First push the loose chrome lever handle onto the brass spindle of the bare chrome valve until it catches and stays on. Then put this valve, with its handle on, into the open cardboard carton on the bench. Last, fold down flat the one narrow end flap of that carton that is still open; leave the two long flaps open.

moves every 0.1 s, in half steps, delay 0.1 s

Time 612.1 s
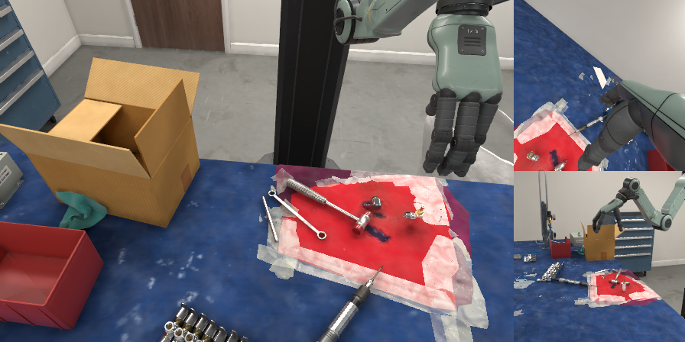C546 R573585351501600499487500401115t519487648i527625649m505626650r484626645e560581446

hold
Rm500498500
Ri497500500m500477498r500488501
Ri495500500m501448482r500451492
Ri493500499m502436455r502430465
Rm502455450r503442438
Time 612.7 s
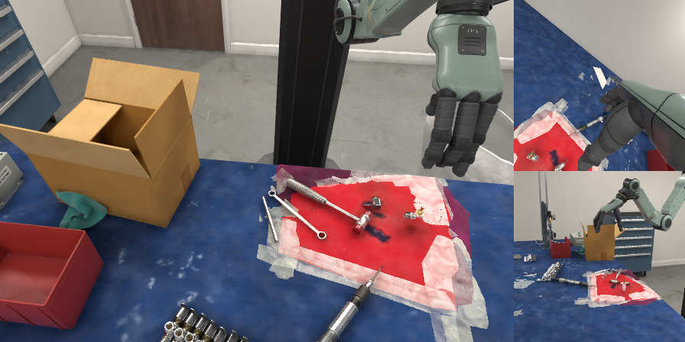C546 R573585351501600499487500401105t519487648i524625649m505598646r484606646e560581446

Rm502481465r503474446
Rm501496487r501495471
Rm500498492
Rm500500494
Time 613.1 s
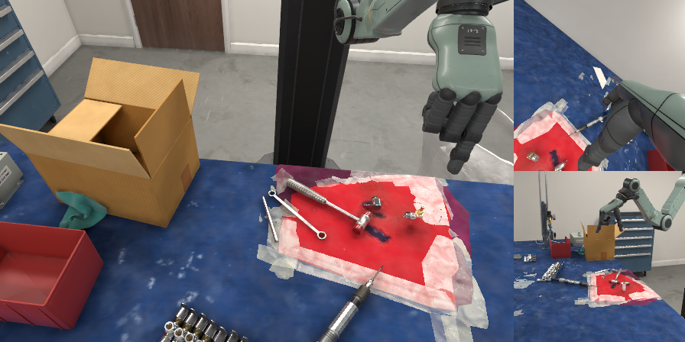C546 R573585351501600499487500401081t520487647i520621650m508553595r486549582e560581446

R500504500m500500496r500500499
R500518500e500518500
R500534500e500536500
R500546500e499544501
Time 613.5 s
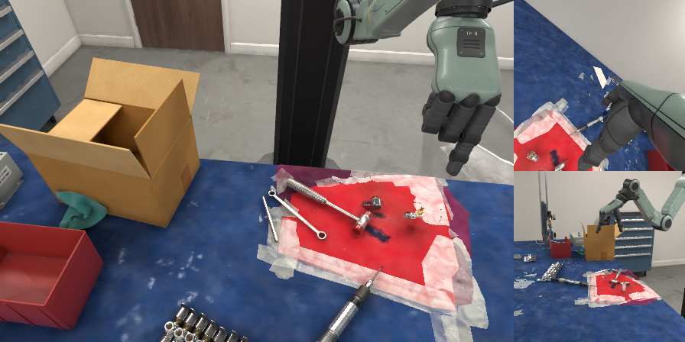C546 R573587351501600499487500401081t520487647i520621650m508553590r487548580e560583447

R500548500e499544504
R500546500e500542503
R500540500e500540500
R500540500e500540500
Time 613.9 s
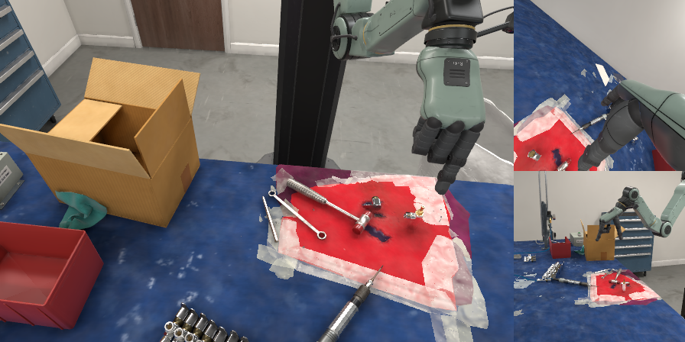C546 R573598351501600500487500401081t520487647i520621650m508553590r487548580e560593447

R500536500e500538497
R500524500e501534493
hold
hold
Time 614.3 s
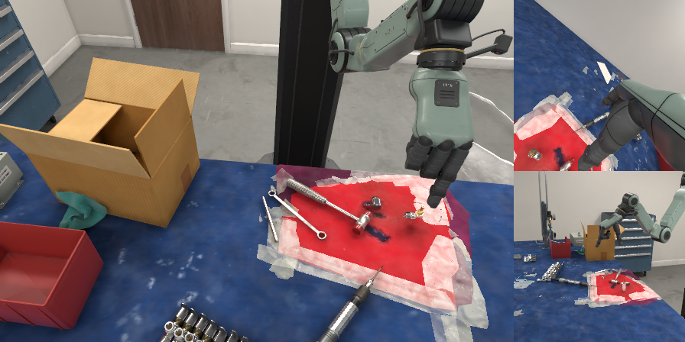C546 R573605351501600499487500401081t520487647i520621650m508553590r487548580e560601447

hold
hold
hold
R500504500500498500500i500504499
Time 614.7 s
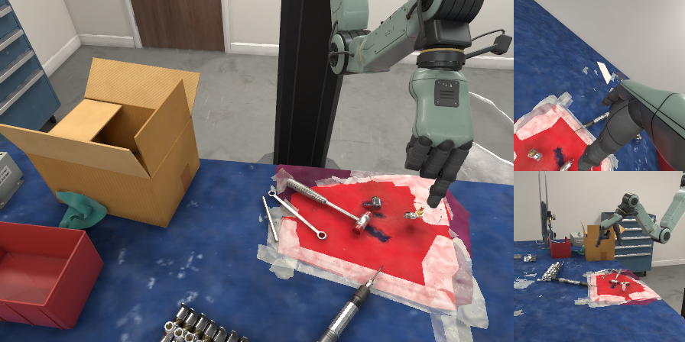C546 R573605351501600499487499401081t520487647i520621650m508553590r487548580e560601446

R500504503501496499500t500502500i500503499
R499506507501492499500
R499510507501486499500t500503501i500498501
R499516510501480496500
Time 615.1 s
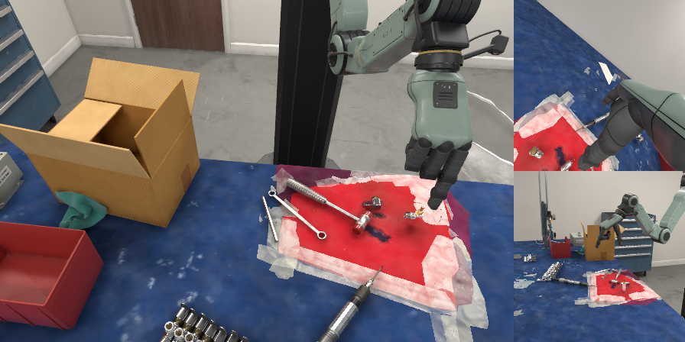C546 R573606352502600500490500401080t520489648i520623649m508553590r487548580e560602447

R500520511503478494500t500505501i500495501
R499524513506474494500t500507501i500495501m500500499r500500499
R497524514506472494500t500501500i500502499m500499500r501500500
R499524516504472493500t500502500i500502499m500499500r500500501
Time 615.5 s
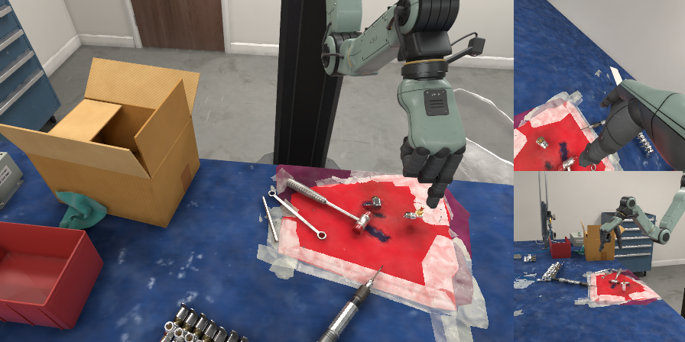C546 R573610354505600503507503400070t520494649i520614651m508553590r487548580e556604449

R499522516504472493500t500503499m500500501r500500501
R499524516504472493500t500504500m500501500
R500526514506472494500t499504500i499503498
R500526514506472494500t499504500i499500498
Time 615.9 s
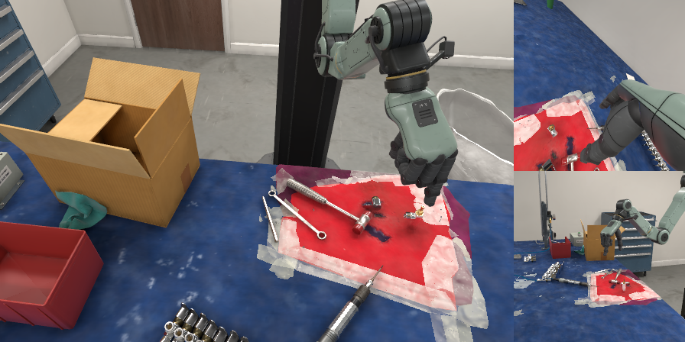C546 R573616358508599508529505404065t520498649i520611652m508552590r487548580e552605451

R500524514504472493500t500503500i500505499r500500499
R500526514504472493500t500511501i500497501m500500497r500500497
R500528514506472494500t500501500i500505499m500499500r500500499
R499526516506472494500t500503500i500500499m500500501r500500501
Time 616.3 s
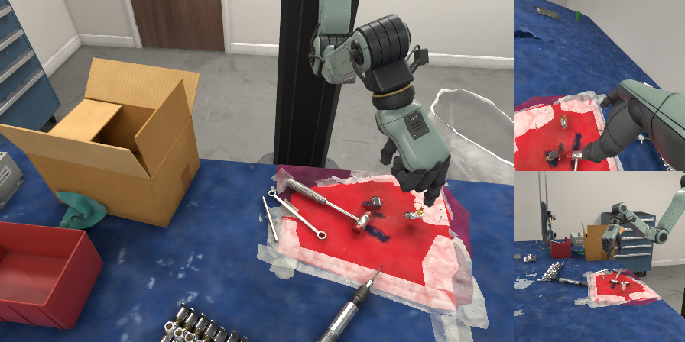C546 R573622361510599513550507413061t519503649i519614651m508553589r487548579e549605451

R497524514504472493500i500498498
R499526516504472493500i500492499
R502526516504472496500t500503499i500491499
R502524516504472496500t500507500i500491500
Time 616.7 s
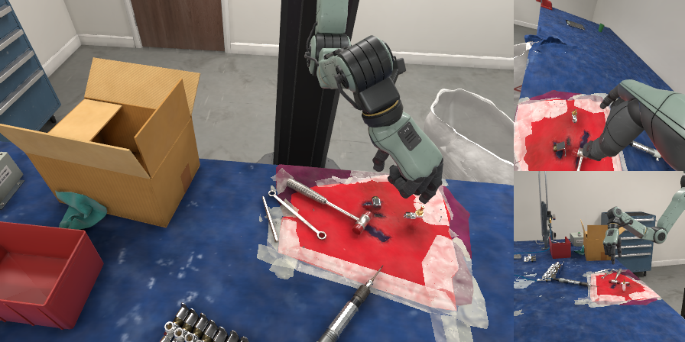C546 R573627364511598519568507427056t519506649i519609650m508553590r487548580e547605450

R502524516504472493500t500503500i500495500
R500524514504472493500t500504500i500495500
R499524513506472494500t500504500i500495500
R499524516506472494500t500503500i500495500
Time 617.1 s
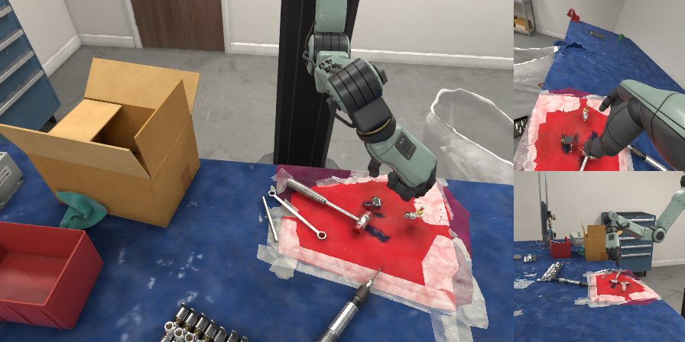C546 R573633368510596524582505444047t519511649i520601650m508553590r487548580e545603448

R499526516506472494500t500505500i500495500
R499524513504472496500i500495500
R500522511503472494500t500505500i500495500
R502524513504474496500t500504500i500495500
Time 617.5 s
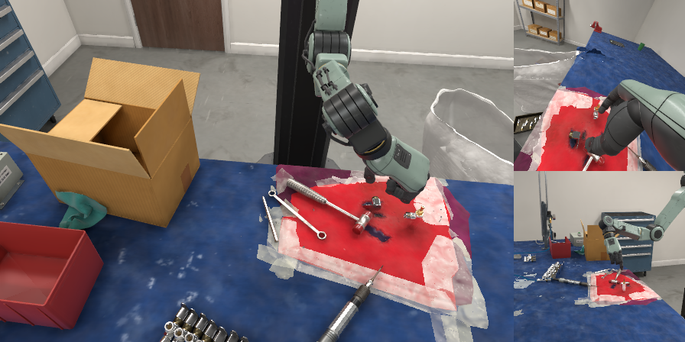C546 R572638371508595530593504463038t519516649i520594650m508553590r487548580e545600444

R500522511504476496500t500504500i500495500
R502518510504480496500t500504500i500495500
R502512510503484497500t500504500
R502508507501490499500t500504500
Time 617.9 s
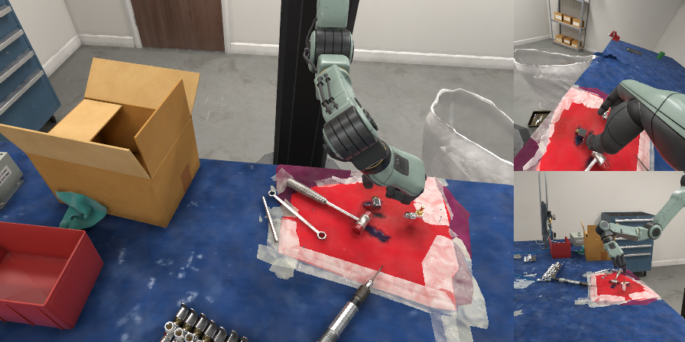C546 R572643374506594534598501481031t519521649i520588650m508553590r487548580e545597441

R501506504501494499500i500497500
Rt501508499i501491499m500500497r500500497
Rt500502500i499500500m500499500r499500500
Ri499502500m500500501r500500501
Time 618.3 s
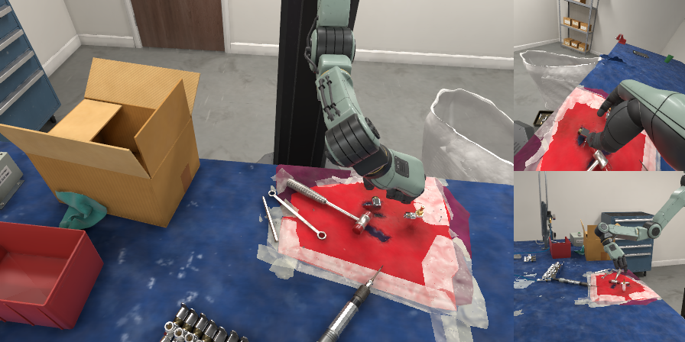C546 R573645375505593536599500487023t520526649i520584650m508553589r487548579e545596439

hold
hold
R500504503
R501508504
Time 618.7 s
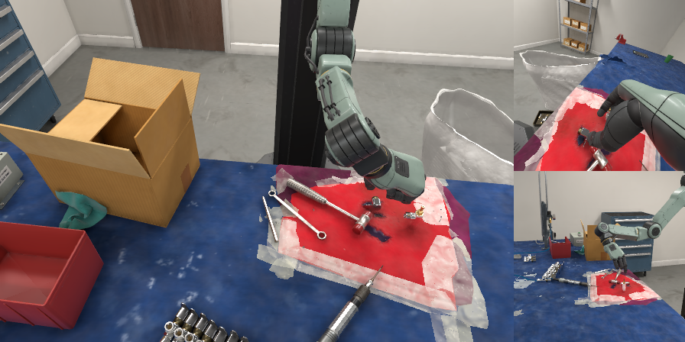C546 R573645375505593536599500487024t520527649i520586650m508553590r487548580e545596439

R503514506
R503520508
R504526513
R506530514
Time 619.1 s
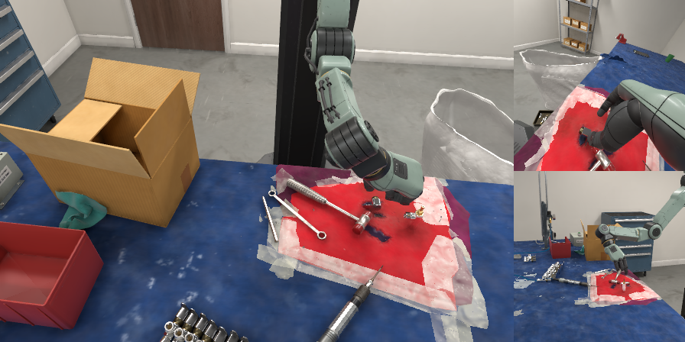C546 R573648376505593536599500487024t520527649i520586650m508553590r487548580e546598441

R506536514
R504540515
R504540513
R503538508
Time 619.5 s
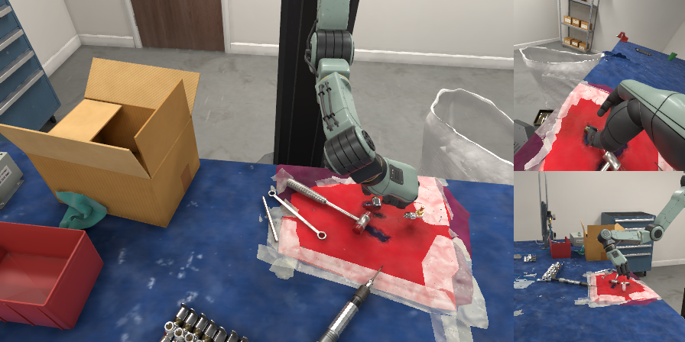C546 R574655379505593536599500487024t520527649i520586650m508553590r487548580e546600444

R501532504
R500524503
R500514500
R500508500
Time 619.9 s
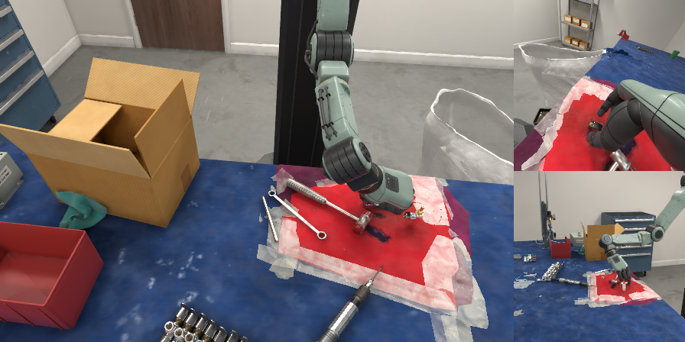C546 R575663381505593536599500487024t520527649i520586650m508553590r487548580e546601445

hold
hold
hold
R500502500
R500506500t500501500i500499500
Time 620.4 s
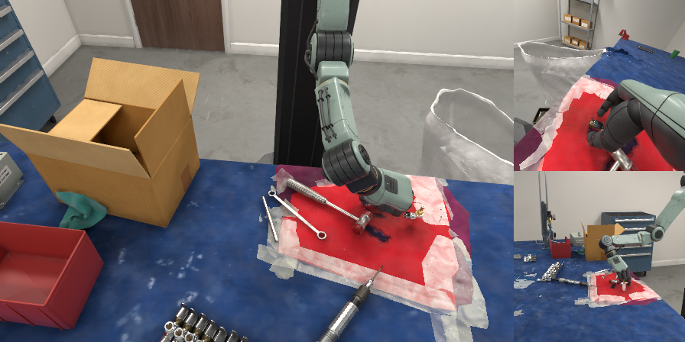C546 R575664381505593536599500487024t520527649i520586650m508553590r487548580e546601445

R500508500
R501510501t500502500i500498500
R501512501t500503500i500497500m500500499r500500499
R500512500t500507499i501493499m500500497r500500497
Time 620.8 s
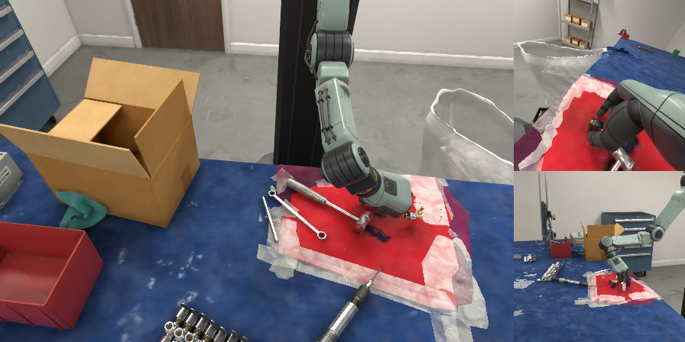C546 R575665381505593536599500487022t520528649i520585650m508553590r487548580e546601445

R500508500t500501500i500499500m500499500r500500499
R501510501m500500501r500500501
Rt498500500
Rt498501500i500499500
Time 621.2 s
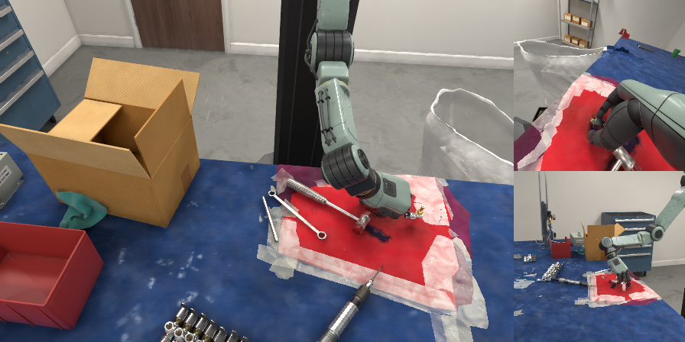C546 R575666380504593535599500486018t521530649i520582650m508552589r487548579e546600444

Rt498505500i500496500
hold
Rt498506500i500495500
Rt498507499i500496500
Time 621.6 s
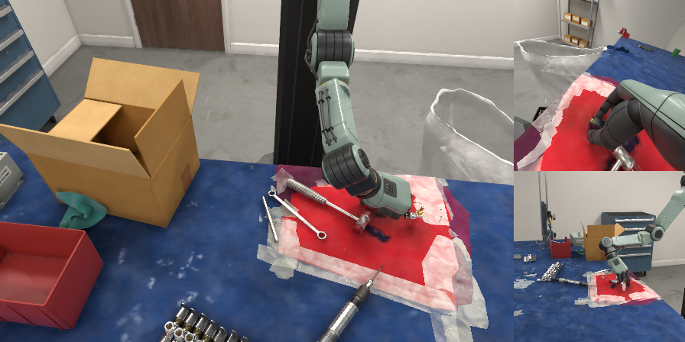C546 R575666380504593535599501486016t521530649i520578650m508552589r487549580e546600444

Ri500496500
Rt498507499i501495500
Ri501495500
Rt498505500i501495500
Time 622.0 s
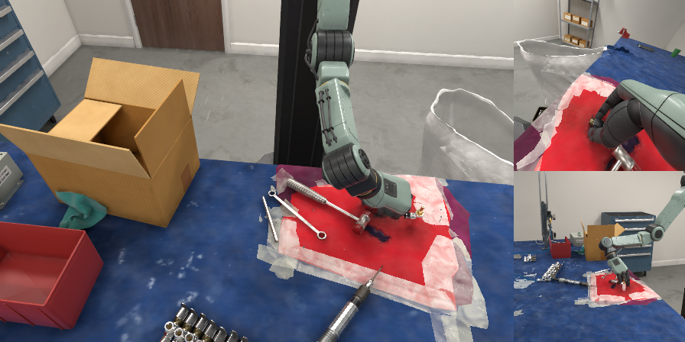C546 R575666380504593535599501487010t521534649i521574650m508552590r487549580e547600444

Rt498501500i500499500
Rt499511497i501490497m500500498r500500498
Rt500521493i503479492m500499496r500500496
Rt501530489i505473488
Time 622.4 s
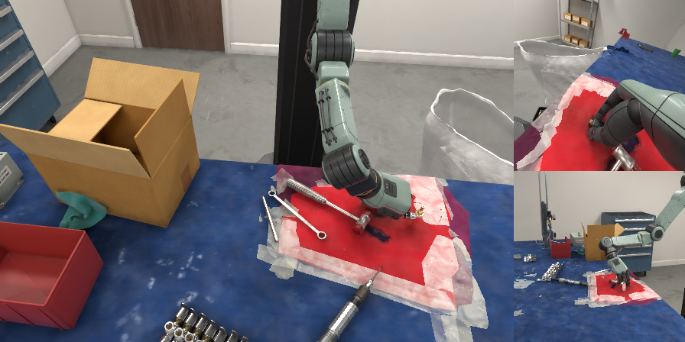C546 R575666380504593535599501487008t522535649i521571650m508553588r487549579e547600444

Rm500500496r500500496
Ri505474489m500500496r500500497
Rm500500496r500500497
Rm500500496r500501497
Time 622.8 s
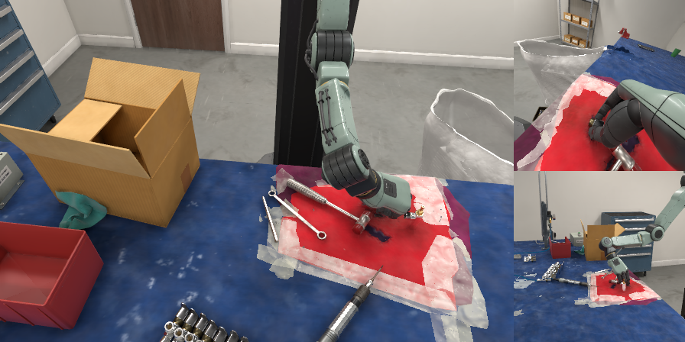C546 R575666380504593535599501487006t522537649i521570650m508552583r487549574e547600444

hold
Rm500500496r500501497
hold
R503504503m500501497r500501497
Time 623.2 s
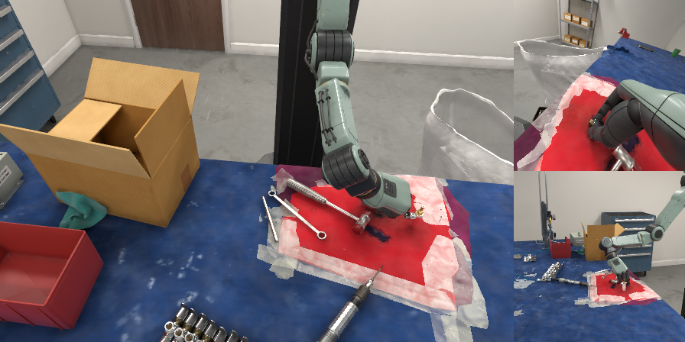C546 R575666380504593535599501487006t522537648i521570650m508552579r487550570e546600444

R503500503
R501490501
R499476501499500499500t502526491i505476490m500501499r500501499
R497466500t502518495i503483494m500501498
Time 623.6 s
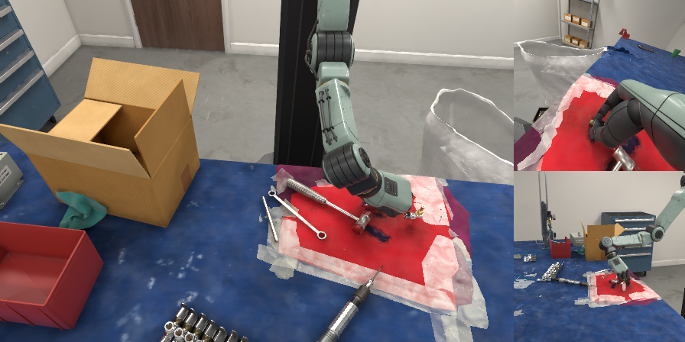C546 R575665381505593535599500487006t520537648i522571650m508553577r487551568e547601445

R500460500497500500500t502513497i499488496r499501499
R501458499494500500500t505512497i496487495
R503460500493500502500t506515496i500486495
R503466500487500502500t504518495i502483494m500500501
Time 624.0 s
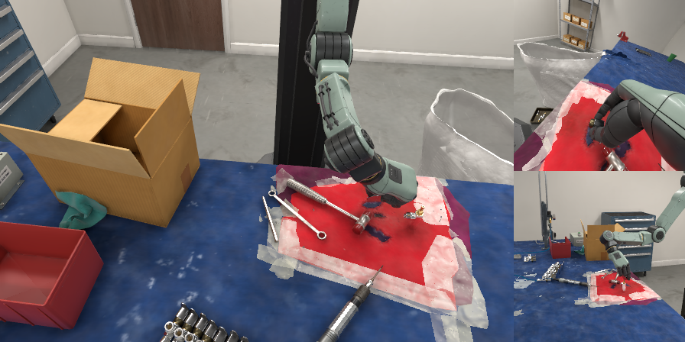C546 R575656380505595532599500486007t520536649i522571650m508554575r486552567e547603447

R506470500482500502500t502515496i502486496
R507474498477500503500t502518494i503484494
R507480498475500503500t502516495i503485494
R510482498472500503500t501514496i502486495
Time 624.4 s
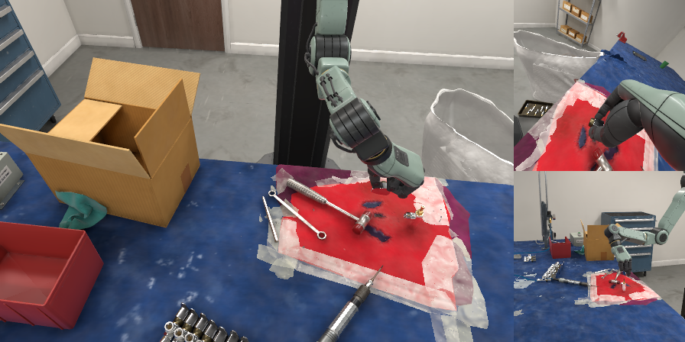C546 R576650379503599517599500486007t522537648i522571650m508554576r486552567e547607453

R511482497470500505500t501513497i501487496
R510484498470500505500
R508484500472498503500
R510484498472500503500
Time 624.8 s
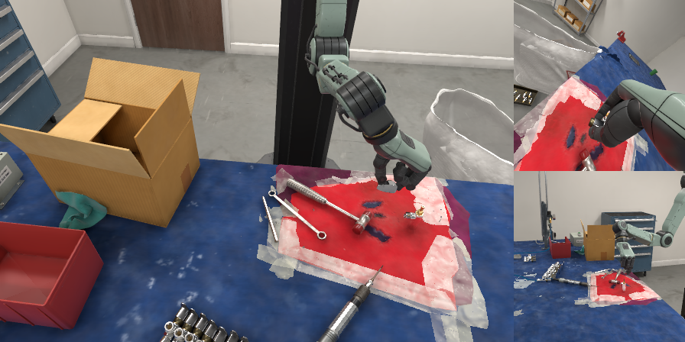C546 R578646378500600494599499486007t522537649i521572650m508554576r486552567e549612462

R510484496470500505500
R511484497470500505500t501514496i502485495
R510486498470500505500t501513496i502487495
R511490497470500502500
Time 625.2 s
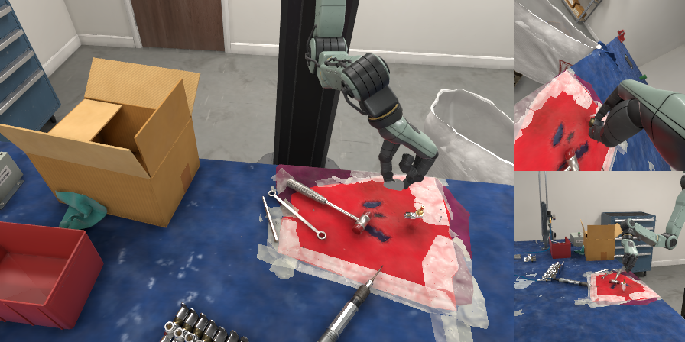C546 R580642376496596472599500486007t522537649i521572650m508554576r486552567e550616471

R513492496470500502500i502487496
R513496496470500505500
R515498496470500505500
R515502496469500503500t501514496i503485495
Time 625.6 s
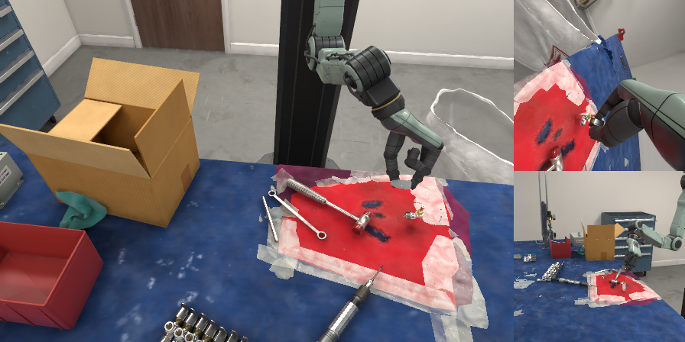C546 R583640374494587451599499487007t522537648i521572650m508554576r486552567e551619481

R515506496469500503500
R517506494469500503500t501517495i503482494
R518506493469498503500t502520494i503479493
R517506491469498503500t502523493i503477491
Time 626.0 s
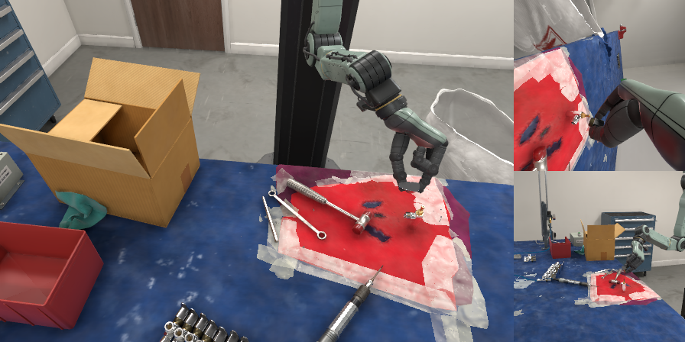C546 R587640371492573432599499487007t522537649i522571650m508554576r486552567e551621491

R517508491470500505500t502525491i504474489
R517508491470500505500t502528490i505472488
R517508491469500503500
R515508493470500502500
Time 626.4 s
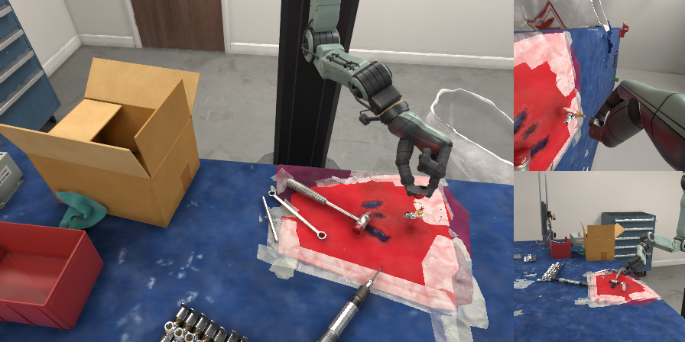C546 R590640369490556418599499487006t522537649i521571650m508554576r486552567e551622500

R514508494475500503500
R511506494477500503500
R508504497484498502500t503525491i505475490
R504502499490500502500t502523492i504478491
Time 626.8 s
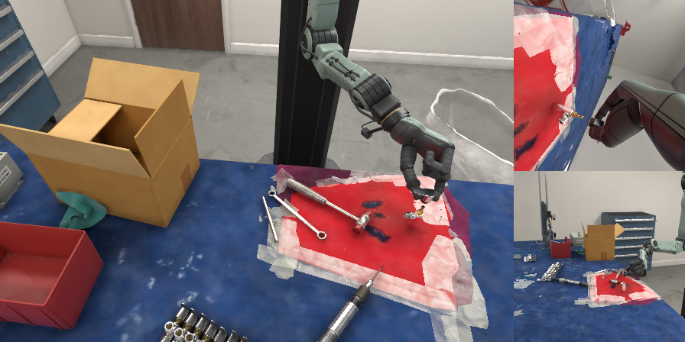C546 R593641367489539409599499488006t521537649i522571650m508554576r486552567e550622505

R501502499493500502500t501515495i500485494m500500499
Rt503512497i497486495
Ri501487496
Ri502487496
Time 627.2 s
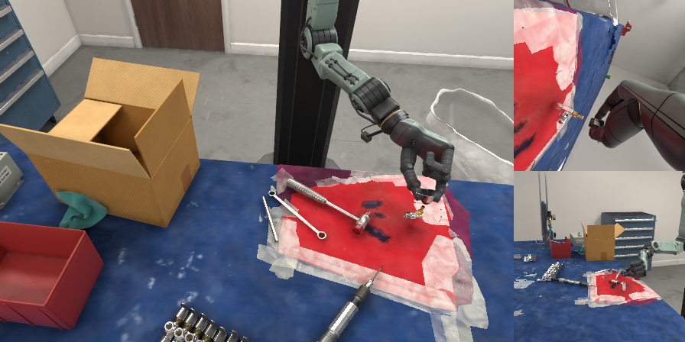C546 R593641367489536407599499488007t521537649i522571650m508554575r486552567e550622506

hold
hold
R501500499499500499500
R501502499
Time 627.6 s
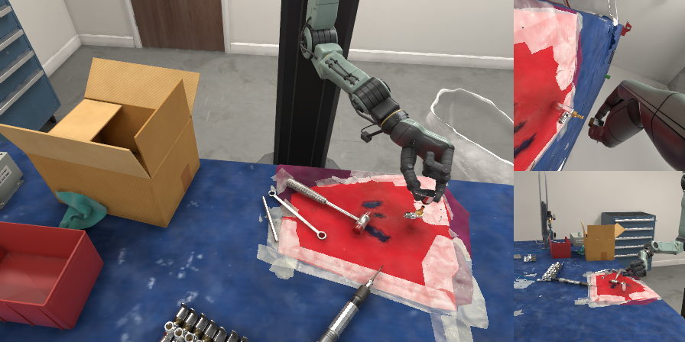C546 R593641366489536407599499488007t522537649i522571650m508554575r486552567e550622506

R500506500500500497500
R499508501499500496500
R500508503497498494500
R501510501497498492500
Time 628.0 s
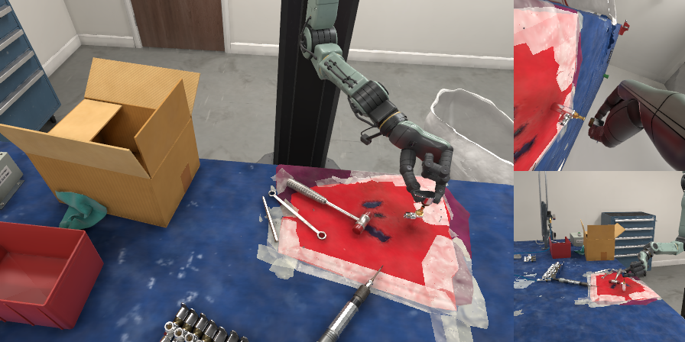C546 R594642366490535407599496488007t522537649i522571650m508554575r486552567e550622506

R499510499497500492500
R499508499499500496500
R500504500499498499500
R501502501499498499500
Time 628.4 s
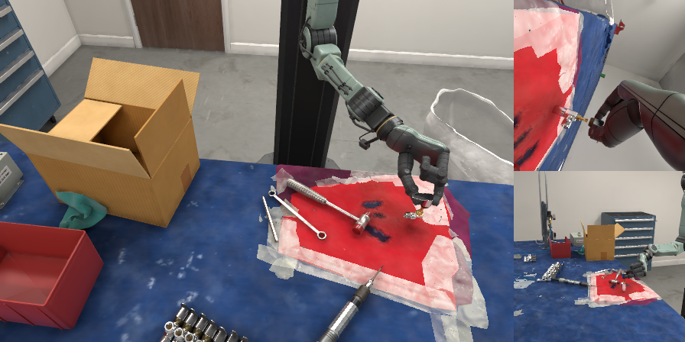C546 R594644366492534406599491489007t522537649i522571650m508554575r486552567e550622507

hold
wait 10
R500502500
R500502500501500504500
R500502500502500507500
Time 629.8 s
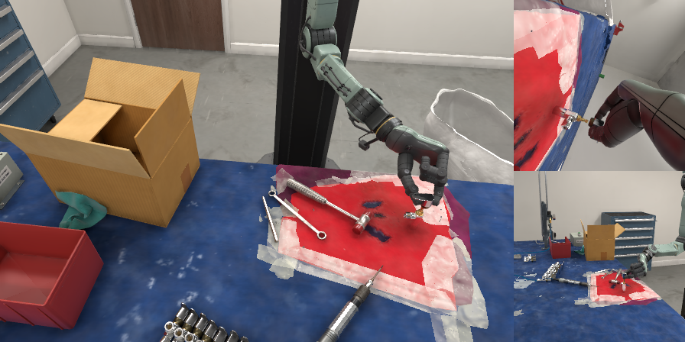C546 R594645366493533406599491490007t522537649i522571650m508554575r486552567e550622507

R499500501502500507500
R499500501502500507500
R500500500500500506500
hold
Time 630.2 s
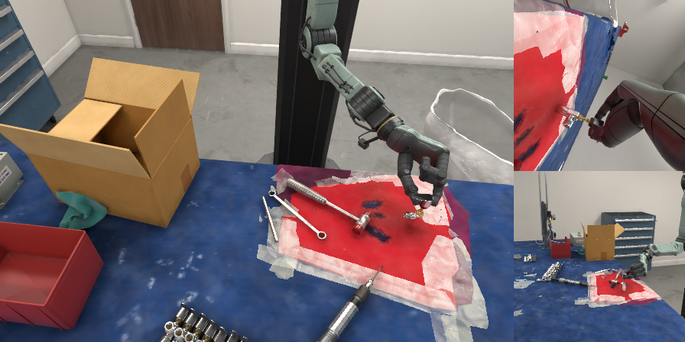C546 R594645367491534406599496490007t522537649i522571650m508554575r486552567e550622506

R500500500
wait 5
R501500501
R501502501
R500502500
R500504500
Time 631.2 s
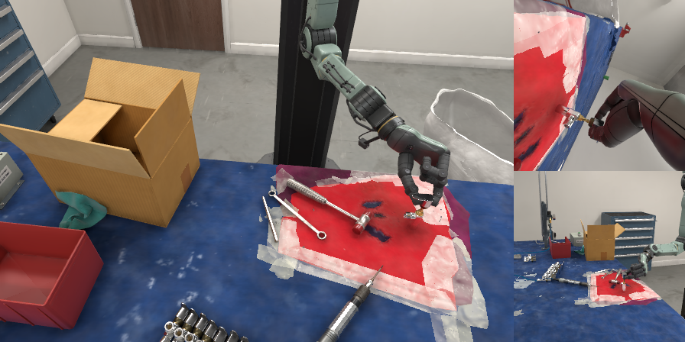C546 R594645367491534406599498490007t522537649i522571650m508554575r486552567e550622506

R500506500
R500506500
R500506500
R500506500
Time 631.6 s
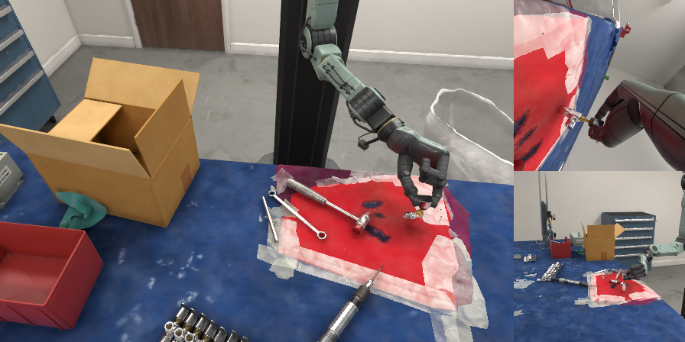C546 R594646367491534406599498490007t522537649i522571650m508554575r486552567e550622506

R500506500
R500504497
R500502497
R500502500
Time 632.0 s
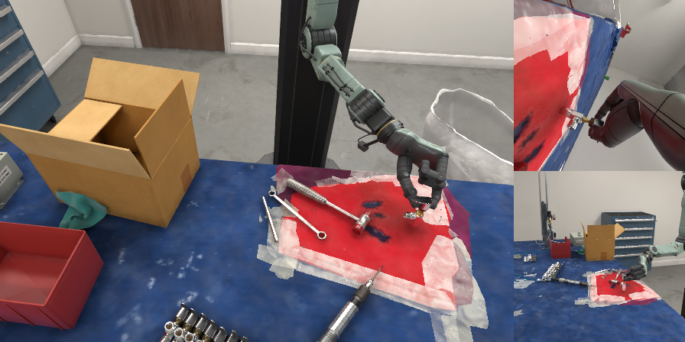C546 R594648366491534406599497490007t522537649i522571650m508554575r486552567e550622506

hold
R500502500
Rt501513496m500500501
Rt502514496i502485495
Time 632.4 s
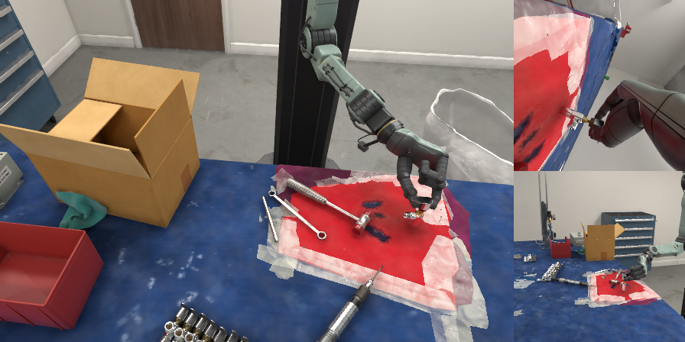C546 R594648367491533406599498490007t521537649i522571650m508554575r486552567e550622506

Rt502517495i502482494
Rt502515496i502485495
R500500500i503484494
R499500501t502514496i502485495
